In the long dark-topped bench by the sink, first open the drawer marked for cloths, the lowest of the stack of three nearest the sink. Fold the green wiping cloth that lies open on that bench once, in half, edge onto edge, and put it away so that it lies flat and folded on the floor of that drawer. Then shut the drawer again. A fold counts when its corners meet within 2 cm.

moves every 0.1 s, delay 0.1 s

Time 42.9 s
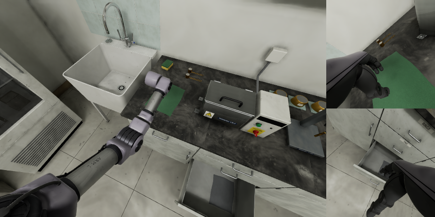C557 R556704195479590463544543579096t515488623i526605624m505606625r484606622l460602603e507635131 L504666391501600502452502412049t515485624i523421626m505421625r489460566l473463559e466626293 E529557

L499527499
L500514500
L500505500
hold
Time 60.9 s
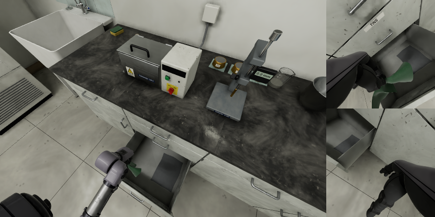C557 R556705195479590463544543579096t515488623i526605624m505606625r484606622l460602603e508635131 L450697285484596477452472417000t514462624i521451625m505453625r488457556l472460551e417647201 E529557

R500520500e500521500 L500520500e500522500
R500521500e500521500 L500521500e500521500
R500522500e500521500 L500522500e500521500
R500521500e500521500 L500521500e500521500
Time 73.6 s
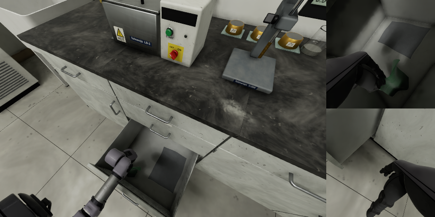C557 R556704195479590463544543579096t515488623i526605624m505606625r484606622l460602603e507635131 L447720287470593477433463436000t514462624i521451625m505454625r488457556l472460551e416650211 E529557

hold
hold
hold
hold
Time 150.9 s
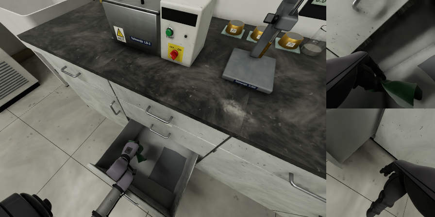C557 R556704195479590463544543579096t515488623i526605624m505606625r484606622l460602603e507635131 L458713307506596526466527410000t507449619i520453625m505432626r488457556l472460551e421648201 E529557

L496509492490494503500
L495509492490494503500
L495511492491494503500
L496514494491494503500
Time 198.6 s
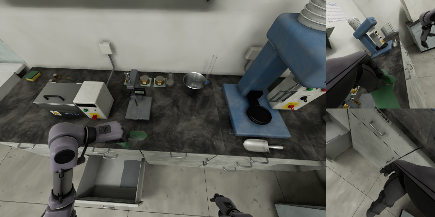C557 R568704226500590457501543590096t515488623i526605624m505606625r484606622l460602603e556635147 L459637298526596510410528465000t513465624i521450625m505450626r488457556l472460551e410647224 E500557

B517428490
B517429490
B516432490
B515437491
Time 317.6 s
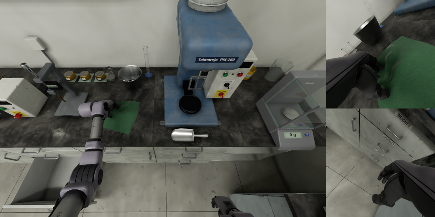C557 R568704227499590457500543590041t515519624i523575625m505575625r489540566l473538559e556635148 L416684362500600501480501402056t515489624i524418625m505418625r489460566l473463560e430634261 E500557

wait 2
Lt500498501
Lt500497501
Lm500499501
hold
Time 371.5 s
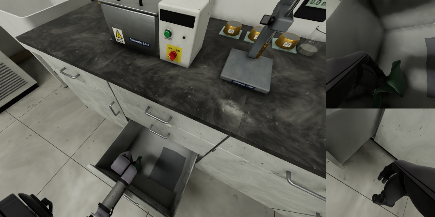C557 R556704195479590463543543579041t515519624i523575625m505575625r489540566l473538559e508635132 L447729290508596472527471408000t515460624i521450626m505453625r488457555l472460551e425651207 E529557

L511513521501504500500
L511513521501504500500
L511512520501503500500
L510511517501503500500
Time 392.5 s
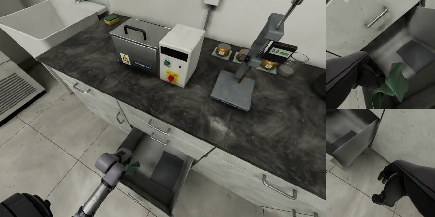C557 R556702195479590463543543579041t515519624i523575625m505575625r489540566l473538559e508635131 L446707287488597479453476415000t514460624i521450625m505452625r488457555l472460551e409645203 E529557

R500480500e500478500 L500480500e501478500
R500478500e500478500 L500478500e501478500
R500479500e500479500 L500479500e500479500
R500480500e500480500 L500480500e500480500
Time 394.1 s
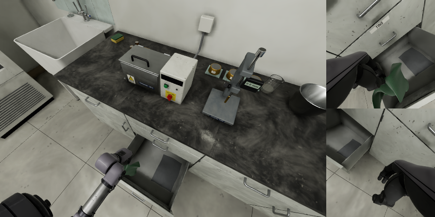C557 R556702195479590463543543579041t515519624i523575625m505575625r489540566l473538559e508635131 L446707287488597479453476415000t514460624i521450625m505452625r488457555l472460551e409645203 E529557

R500480500e500478500 L500480500e501478500
R500482500e500479501 L500482500e501478500
R500485500e500481501 L500485500e501480500
R500490500e500487501 L500490500e501487500
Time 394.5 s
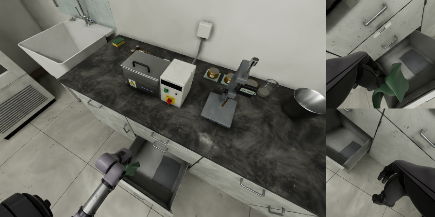C557 R556703195479590463543543579041t515519624i523575625m505575625r489540566l473538559e508635132 L446708287488597479453476415000t514460624i521450625m505452625r488457555l472460551e410645203 E529557

R500494500e500493500 L500494500e500493500
R500497500
hold
hold
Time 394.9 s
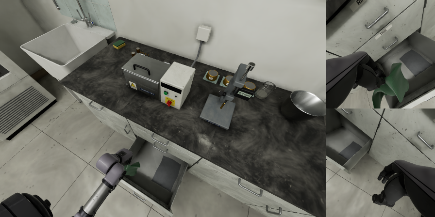C557 R556704195479590463543543579041t515519624i523575625m505575625r489540566l473538559e508635132 L446709287488597479453476415000t514460624i521450625m505452625r488457555l472460551e410645203 E529557

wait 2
B500499500
B499494500
B497485500
B495476500
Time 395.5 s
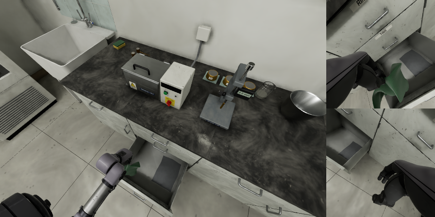C557 R556704196479590463543543579041t515519624i523575625m505575625r489540566l473538559e507635132 L446709287488597479453476415000t514460624i521450625m505452625r488457555l472460551e410645203 E529557

B493467500
B492458500
B490451500
B489444500
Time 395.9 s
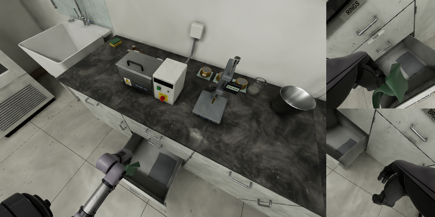C557 R556704196479590463543543579041t515519624i523575625m505575625r489540566l473538559e506635133 L446709287488597479453476415000t514460624i521450625m505452625r488457555l472460551e408645205 E529557

B488439500
B487434500
B486431500
B486431500
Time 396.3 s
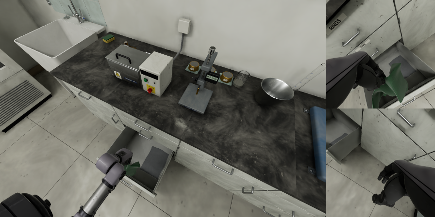C557 R556704195479590463543543579041t515519624i523575625m505575625r489540566l473538559e505635134 L446709287488597479453476415000t514460624i521450625m505452625r488457555l472460551e407645205 E529557

B486431500
B486430500
B486432500
B487434500
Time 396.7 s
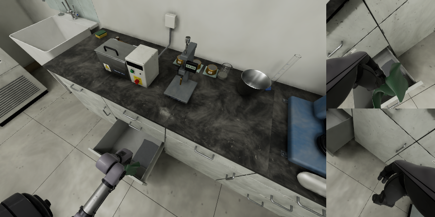C557 R556704195479590463543543579041t515519624i523575625m505575625r489540566l473538559e505635134 L446709287488597479453476415000t514460624i521450625m505452625r488457555l472460551e407645205 E529557

B488440500
B489446500
B491453500
B492459500
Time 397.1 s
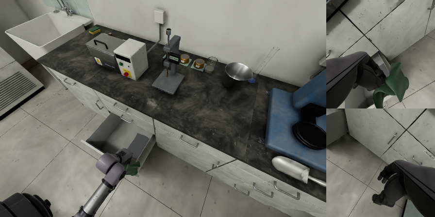C557 R556704195479590463543543579041t515519624i523575625m505575625r489540566l473538559e506635133 L446709287488597479453476415000t514460624i521450625m505452625r488457555l472460551e408645205 E529557

B493468500
B495476500
B497485500
hold
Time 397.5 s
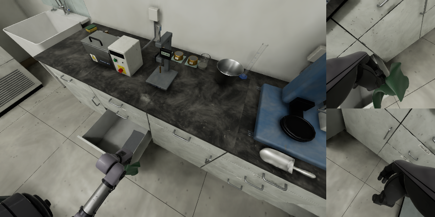C557 R556704195479590462543543579041t515519624i523575625m505575625r489540566l473538559e507635132 L446709287488597479453475415000t514460624i521450625m505452625r488457555l472460551e409645204 E529557

hold
hold
hold
L501500499
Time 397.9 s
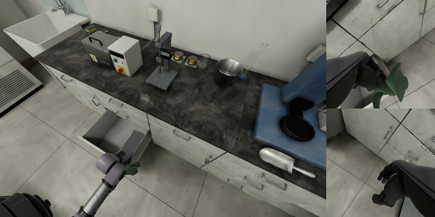C557 R556704196479590463543543579041t515519624i523575625m505575625r489540566l473538559e508635131 L446709287488597479453476415000t514460624i521450625m505452625r488457555l472460551e410645203 E529557

hold
hold
hold
hold
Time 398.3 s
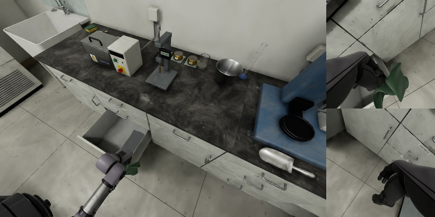C557 R556704195479590463543543579041t515519624i523575625m505575625r489540566l473538559e508635132 L446709287488597479453476415000t514460624i521450625m505452625r488457555l472460551e410645203 E529557

E489495
E464485
E432472
E408463
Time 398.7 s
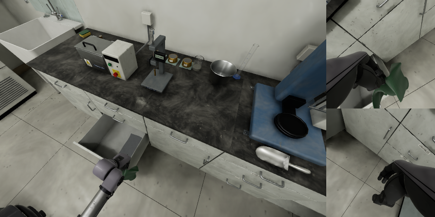C555 R559704199482590461537543582041t515519624i523575625m505575625r489540566l473538559e516636132 L442709282490597478460476412000t514460624i521450625m505452625r488457555l472460551e412646196 E524556

E403461
E420468
hold
hold
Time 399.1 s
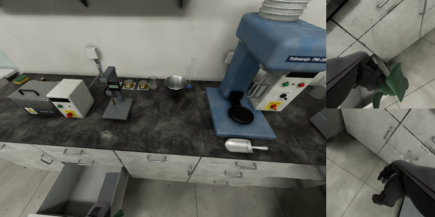C546 R567707221497590457504543590041t515519624i523575625m505575625r489540566l473538559e552638143 L429712256499597476495476403000t514460624i521450625m505452625r488457555l472460551e432648164 E503547

hold
hold
hold
hold
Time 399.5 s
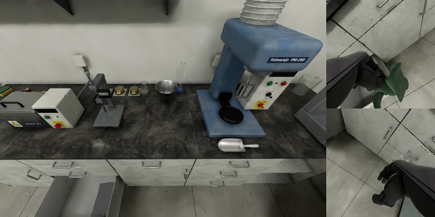C545 R568707224499590457500543590041t515519624i523575625m505575625r489540566l473538559e556639145 L428712252500597476500476403000t514460624i521450625m505452625r488457555l472460551e436649161 E500546

hold
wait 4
R497502504501497502500t500496500i500503500m500504500 L503498504501500499500
R494503508503494504500t500493500i501506500m500507500 L506495509502501498500
R492505513505490506500 L509492516503501496500
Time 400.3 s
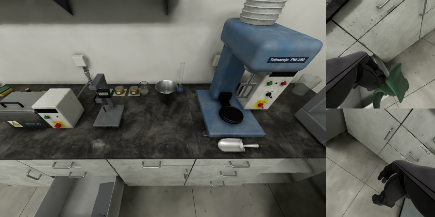C545 R567708225499591458497542591045t515517624i523577625m505577625r489540566l473538559e556639145 L428712253501597476499476403000t514460624i521450625m505452625r488457555l472460551e436649161 E500546

R489506515507487507500 L511489520504502495500
R486506517508486509500 L512488521504502495500
R485506517508486510500 L513487520504502495500
R485505517509486509500 L513487520505502494500
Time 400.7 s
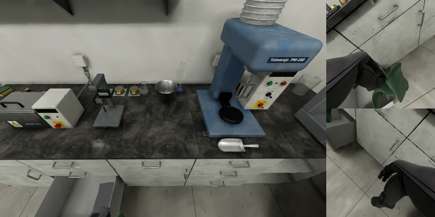C545 R562710232496594466476532592054t515512624i524581625m505582625r489540566l473538559e560641148 L433708261506598481495482402000t514460624i521450625m505452625r488457555l472460551e437651165 E500546

R485504516509487509500 L513486520505503494500
R483503516509487510500 L512486519505503495500
R483502516510487510500 L513485519505503495500
R483501516510488510500 L514485519505503495500
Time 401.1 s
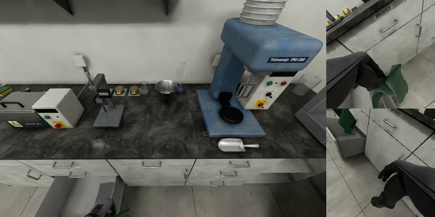C545 R555712239489597477455515588054t515512624i524581625m505582625r489540566l473538559e564643151 L439702269513598488490489401000t514460624i521451625m505452625r488457555l472460551e439654171 E500546

R483501515511489510500 L512484518505503495500
R481500515511490510500 L512484517505503495500
R481499515512491510500 L512484517505504495500
R481497516512492511500 L512483517505504495500
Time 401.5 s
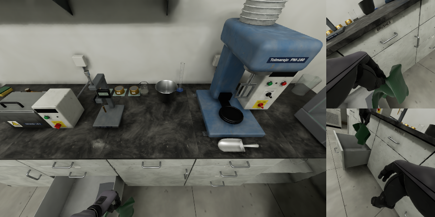C545 R548712245479597488442497581054t515512624i524581625m505582625r489540566l473538559e568645155 L444696276519598494486496401000t514460624i521451625m505452625r488457555l472460551e441656176 E500546

R481496515512492511500 L512482517505503495500
R481494516513493511500 L513482515505503495500
R481494515513494511500 L513482515505504496500
R480492516514495512500 L512481515505505496500
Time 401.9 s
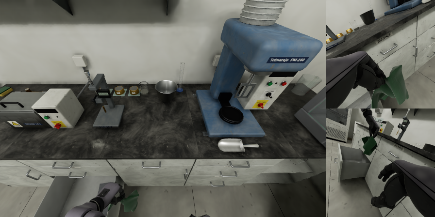C545 R539710253466594503435474571054t515512624i524581625m505582625r489540566l473538559e570647159 L449689283525597499481504402000t513460624i521451625m505452625r488457555l472460551e442657181 E500546

R481490516514497512500 L512481515505504496500
R481488517514498512500 L512481514506504496500
R482487516514499512500 L512481512506504496500
R482486517514501512500 L512479512506505496500
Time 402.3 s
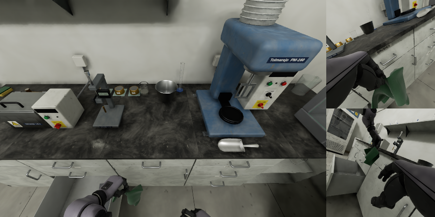C545 R529705261448583521439447558055t515512624i524581625m505582625r489540566l473538559e572649163 L456679290531595506474514405000t513460624i521451625m505452625r488457555l472460551e444658187 E500546

R483485518513502512500 L512479512506505496500
R484483518513504512500 L512478512506505496500
R487482518513505512500 L512479512506505496500
R488481518513506512500 L511478511506505496500
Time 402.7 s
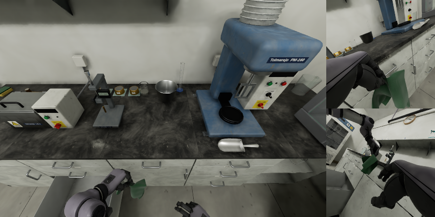C545 R522698269437567538452427548055t515512624i524581625m505582625r489540566l473538559e571651167 L461670295537592511469524408000t513460624i521451625m505452625r488457555l472460551e445659192 E500546

R489480519512507512500 L511478510506505496500
R491480520511509512500 L511477509506505496500
R493480519511510512500 L512477509506505497500
R495480519510511511500 L512477508507505497500
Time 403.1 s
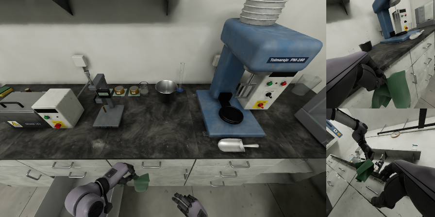C545 R518689278433548556470413539055t515512624i524581625m505582625r489540566l473538559e568653171 L466661300542589516464533413000t513461624i520452625m505452625r488457555l472460551e446660198 E500546

R497480519509512511500 L512476508507506497500
R499481518508513511500 L511476507507506497500
R500482518508512510500 L510477506507505497500
R502486515506510508500 L509481504505504497500
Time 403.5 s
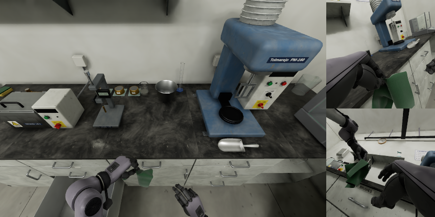C545 R517680286438530572490405531055t515512624i524581625m505582625r489540566l473538559e564655174 L471651303547586522458543420000t512461624i520452625m505452625r488457555l472460551e448660204 E500546

R503490510504508506500 L507486503504503498500
R502495505502505503500 L504492502
L501498500501501500500
L500500500
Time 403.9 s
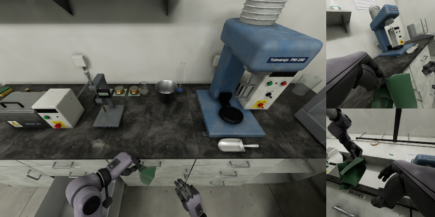C545 R518676290444522580500404526055t515512624i524581625m505582625r489540566l473538559e561656176 L473646304550583524456548424000t512461624i520452625m505452625r488457555l472460551e449659207 E500546

hold
L500500500
hold
hold
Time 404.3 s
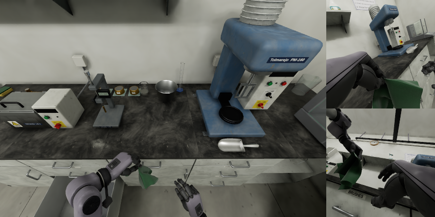C545 R518676290444522580500404526055t515512624i524581625m505582625r489540566l473538559e561656176 L473646304550584524456548424000t512461624i520452625m505452625r488457555l472460551e449659208 E500546

hold
hold
hold
hold
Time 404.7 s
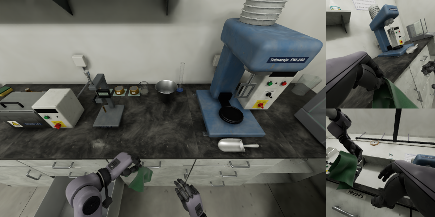C545 R518676290444522580500404526055t515512624i524581625m505582625r489540566l473538559e561656176 L473646304550584524456548424000t512461624i520452625m505452625r488457555l472460551e449659207 E500546

hold
hold
hold
hold
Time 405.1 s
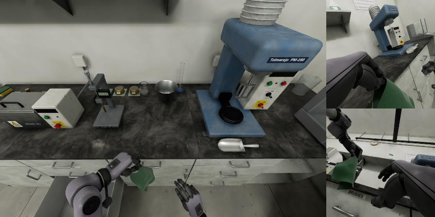C545 R518676290444522580500404526055t515512624i524581625m505582625r489540566l473538559e561656176 L473646304550584524456548424000t512461624i520452625m505452625r488457555l472460551e449659207 E500546

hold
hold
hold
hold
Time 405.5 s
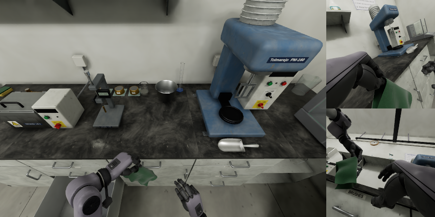C545 R518676290444522580500404526055t515512624i524581625m505582625r489540566l473538559e561656176 L473646304550584524456548424000t512461624i520452625m505452625r488457555l472460551e449659208 E500546

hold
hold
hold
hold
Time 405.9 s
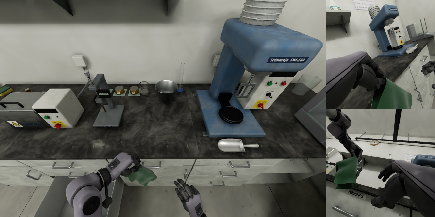C545 R518676290444522580500404526055t515512624i524581625m505582625r489540566l473538559e561656176 L473646304550584524456548424000t512461624i520452625m505452625r488457555l472460551e449659208 E500546

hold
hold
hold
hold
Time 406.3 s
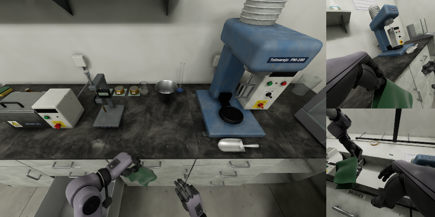C545 R518676290444522580500404526055t515512624i524581625m505582625r489540566l473538559e561656176 L473646304550584524456548424000t512461624i520452625m505452625r488457555l472460551e449659208 E500546

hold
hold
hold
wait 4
L500504508497497499500
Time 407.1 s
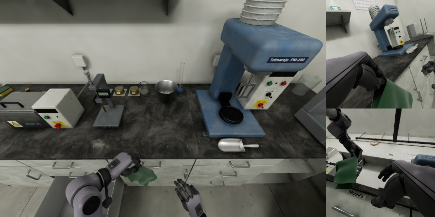C545 R518676290444522580500404526055t515512624i524581625m505582625r489540566l473538559e561656176 L473646304550584524456548424000t512461624i520452625m505452625r488457555l472460551e449659208 E500546

L499507516494494497500
L500509521493492496500
L499509521493491496500
L499510521493491497500
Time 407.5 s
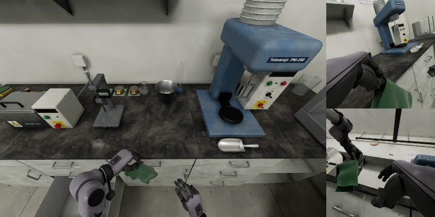C545 R518676290444522580500404526055t515512624i524581625m505582625r489540566l473538559e561656176 L473648310551583521463544418000t512461624i520452625m505452625r488457555l472460551e451659211 E500546

L499510522493491497500
L499510522492491497500
L500510522491492498500
L501509522491493500500
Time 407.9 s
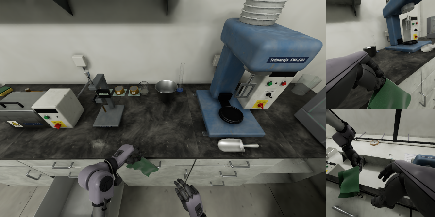C545 R518676290444522580500404526055t515512624i524581625m505582625r489540566l473538559e561656176 L473653319552583519476535410000t513461624i520452625m505452625r488457555l472460551e455658217 E500546

L501509522491494502500
L501509522491495503500
L501510522491495503500
L502509523491495503500
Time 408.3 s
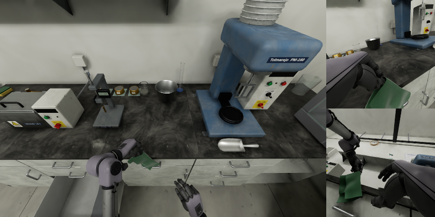C545 R518676290444522580500404526055t515512624i524581625m505582625r489540566l473538559e561656176 L473657328550586512484522404000t513461624i520452625m505452625r488457555l472460551e458655227 E500546

L502508523491496504500
L503508524491497505500
L503508525492498506500
L503507523493499506500
